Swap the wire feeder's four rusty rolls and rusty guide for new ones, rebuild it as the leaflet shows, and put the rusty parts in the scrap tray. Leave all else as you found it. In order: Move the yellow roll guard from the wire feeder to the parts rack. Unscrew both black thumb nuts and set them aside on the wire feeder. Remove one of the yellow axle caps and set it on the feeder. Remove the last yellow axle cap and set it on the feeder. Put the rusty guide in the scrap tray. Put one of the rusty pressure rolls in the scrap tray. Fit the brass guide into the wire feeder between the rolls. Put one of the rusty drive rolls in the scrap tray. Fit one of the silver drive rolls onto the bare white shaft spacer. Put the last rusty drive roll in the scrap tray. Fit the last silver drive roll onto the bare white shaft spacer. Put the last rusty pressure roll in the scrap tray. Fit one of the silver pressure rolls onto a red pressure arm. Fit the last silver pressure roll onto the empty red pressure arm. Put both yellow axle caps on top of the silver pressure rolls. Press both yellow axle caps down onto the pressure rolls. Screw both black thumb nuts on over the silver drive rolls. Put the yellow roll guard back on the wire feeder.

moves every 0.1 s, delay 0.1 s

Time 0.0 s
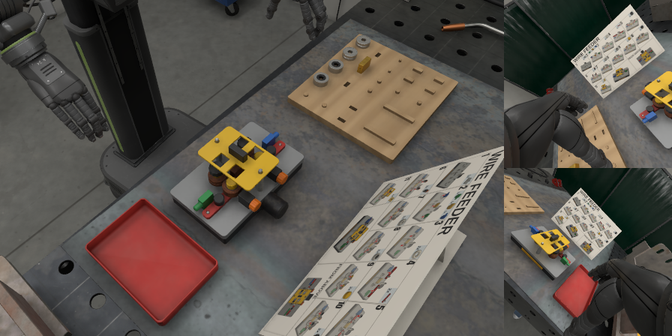C555 R430632371500600500580500440081t513490603i518589604m503590605r489590602l476588586e345619401 L521624419500600500420500560080t513510603i518411604m503410605r489410602l476412586e513574509

R500499502 L500499502
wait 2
R500500501500500499500
R500502501501500499500
R501503501502500498500e501505500
R502505502503500497500e502508500
R503505502503499497500e503509499
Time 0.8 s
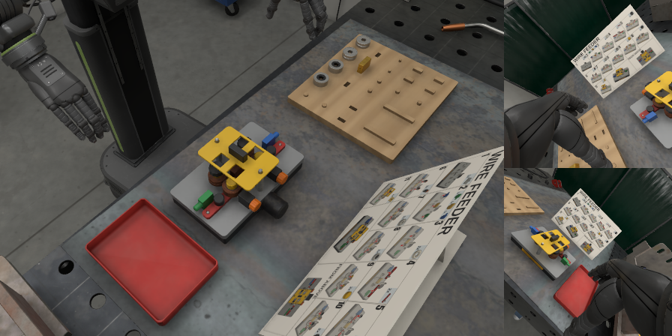C555 R431633371501600502580500440081t513490603i518589604m503590605r489590602l476588586e345621401 L521624419500600500420500560080t513510603i518411604m503410605r489410602l476412586e513574509

R505507502504499496500e503511499
R506508503505499496500e502513499
R509509504506499495500e504514498
R511509505506498494500e507515497
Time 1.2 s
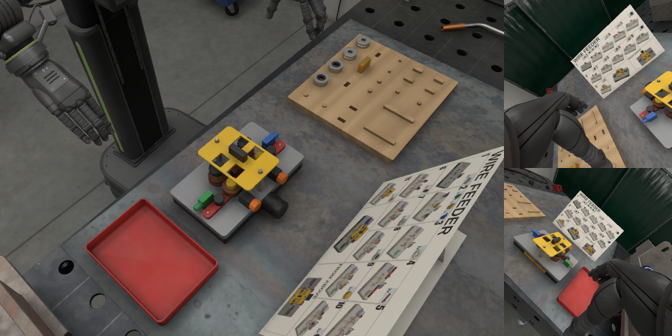C555 R432636371506600506580499440081t513490603i518589604m503590605r489590602l476588586e346625401 L521624419500600500420500560080t513510603i518411604m503410605r489410602l476412586e513574509

R515510506506497493500e507515497
R518510508506496493500e509518496
R522510510507495493500e512517494
R526509512507493492500e515519493
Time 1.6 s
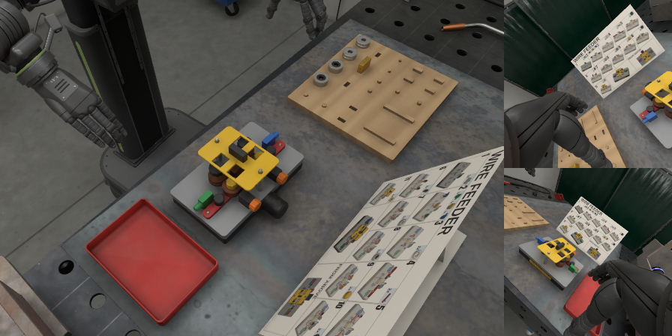C555 R438639373512598514582498443081t513490603i518589604m503590605r489590602l476588586e349630400 L521623419500600500420500560080t513510603i518411604m503410605r489410602l476412586e513574509

R530509514507492492500e519518491
R533507517507491492500e522517490
R536505520506490493500e526515488
R539502523505489493500e529512487
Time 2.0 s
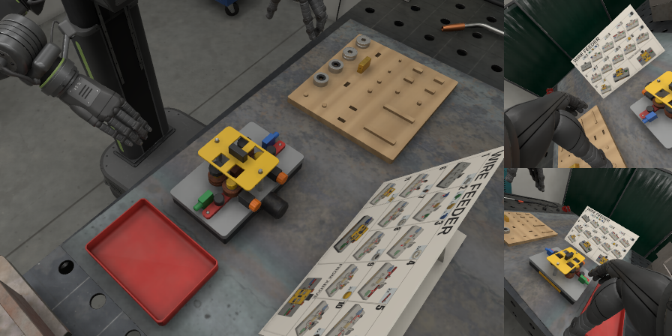C555 R448642377519596523587495450081t513490603i518589604m503590605r489590602l476588586e355635396 L521624419500600500420500560080t513510603i518411604m503410605r489410602l476412586e513574509

R542500526504488494500e532509485
R543498529503487494500e533505485
R543495531502486495500e535500484
R541493532500486496500e535495485
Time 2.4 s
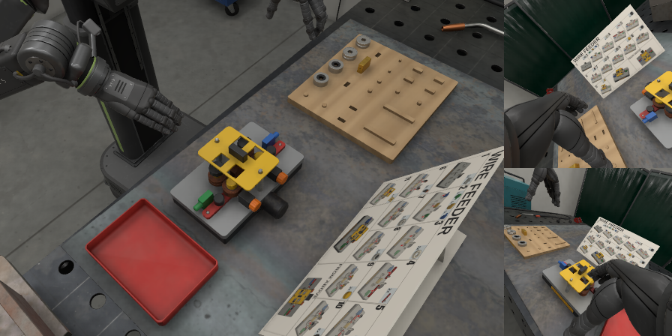C555 R461642385521593530592492462081t513490603i518589604m503590605r489590602l476588586e366637391 L521624419500600500420500560080t513510603i518411604m503410605r489410602l476412586e513574509

R539492532499486497500e535489485
R537492532497486498500e534484486
R533492530495487500500e532480487
R530492528494488501500e530475488
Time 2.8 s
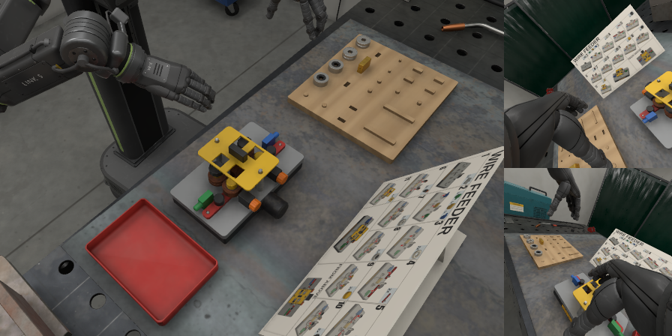C555 R474640395518593531597489478081t513490603i518589604m503590605r489590602l476588586e377632386 L521624419500600500420500560080t513510603i518411604m503410605r489410602l476412586e513574509

R525492525493490502500e527471490
R521493521492491502500e523468492
R517493516491492503500e521466494
R514494512490494503500e517466496 Le500501499
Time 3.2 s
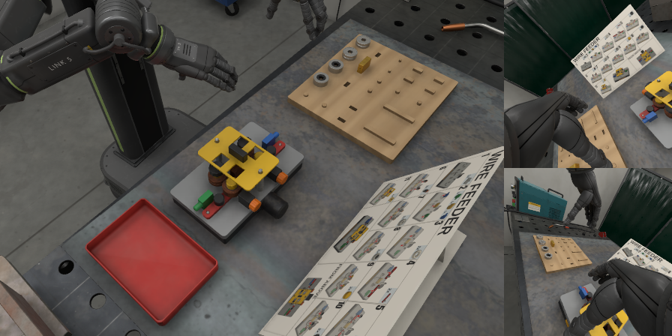C555 R483638402512596526599491490081t513490603i518589604m503590605r489590602l476588586e385622383 L521624419500600500420500560080t513510603i518411604m503410605r489410602l476412586e513574509

R511495507490496504500e514466498 Le500501499
R508495504490497504500e512465500
R505495500490498504500e509467501
R502495497491499503500e505471502
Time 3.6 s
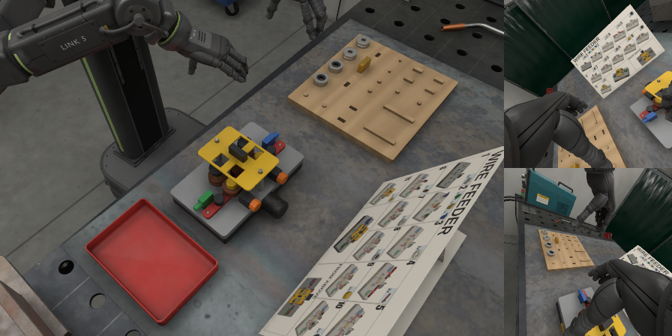C555 R486637404506599516600495496081t513490603i518589604m503590605r489590602l476588586e389611383 L521624419500600500420500560080t513510603i518411604m503410605r489410602l476412586e513574509

R500495495491500503500e503472503
R499496494492501503500e501476503
R499495493493501503500e502476504
R498495493494502502500e501480504
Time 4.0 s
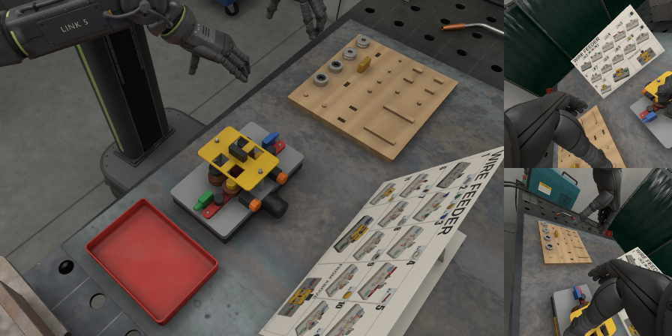C555 R486636401502600506600498497081t513490603i518589604m503590605r489590602l476588586e389603384 L521624419500600500420500560080t513510603i518411604m503410605r489410602l476412586e513574509

R498496494495502502500e500484503
R498497496496501501500e499490502
R498497498e501492502
R499498499e501496501
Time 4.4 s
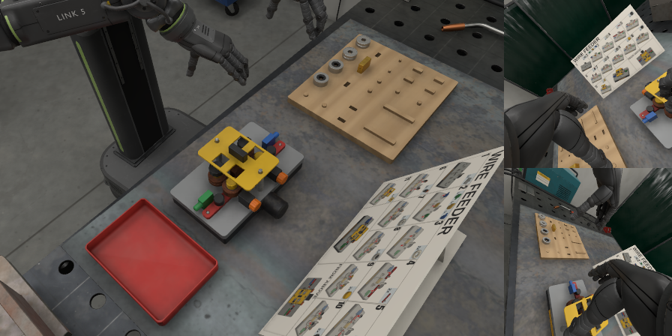C555 R486635399500600501600500495081t513490603i518589604m503590605r489590602l476588586e389599385 L521623419500600500420500560080t513510603i518411604m503410605r489410602l476412586e513573509

hold
hold
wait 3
R499499503
hold
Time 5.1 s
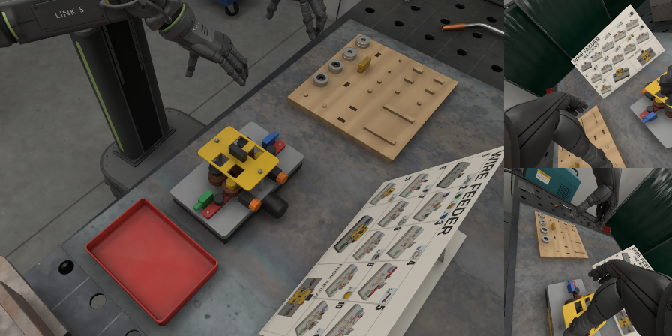C555 R485635398500600500600500495081t513490603i518589604m503590605r489590602l476588586e389598385 L521624419500600500420500560080t513510603i518411604m503410605r489410602l476412586e513573509

R499499503
hold
R500499502
hold
R500499502
B501498499
B505491494
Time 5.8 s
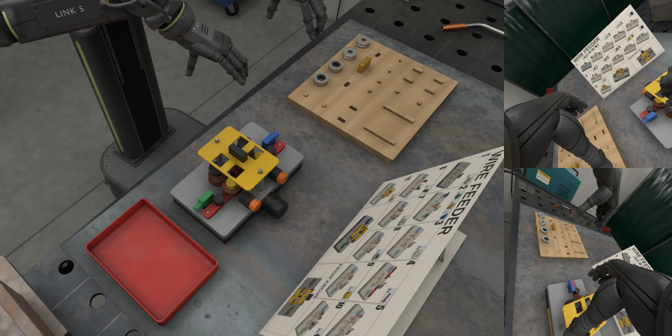C555 R485635399500600500600500495081t513490603i518589604m503590605r489590602l476588586e389598385 L521624419500600500420500560080t513510603i518411604m503410605r489410602l476412586e513573509

B512478487
B519465479
B524454472
B527448468
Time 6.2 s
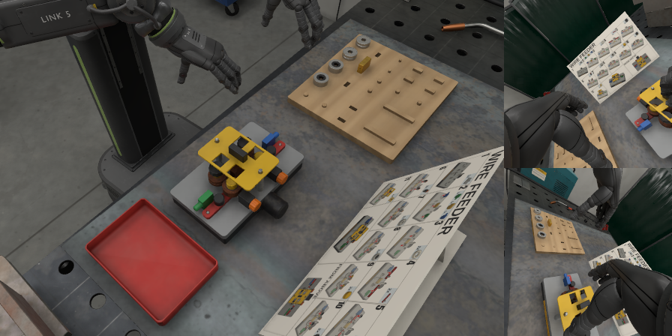C555 R479634385500600500600500491081t513490603i518589604m503590605r489590602l476588586e379598372 L516623404500600500423500564080t513510603i518411604m503410605r489410602l476412586e510574489

B528447468
L498498503 B526451470
B521459475
B515470482
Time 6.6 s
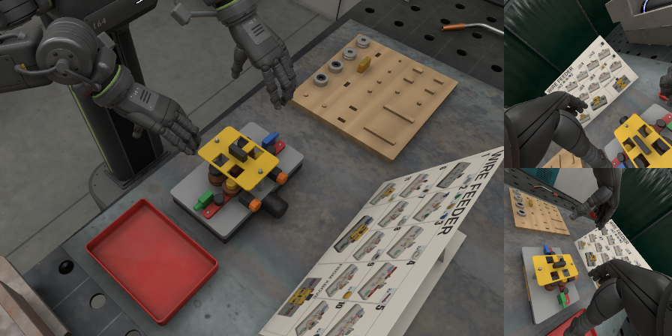C555 R462635355500600501598500482081t513490603i518589604m503590605r489590602l476588586e364598353 L500624370500600501429500570080t513510603i518411604m503410605r489410602l476412586e504573459

B508485491
hold
hold
hold
